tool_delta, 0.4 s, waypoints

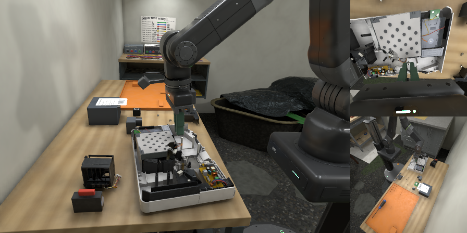R 25 278 532, 8 100 2, -25 0 97, 8. Camera 379, 2 41 91, 100 -5 0

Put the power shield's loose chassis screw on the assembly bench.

R471651503504473509498
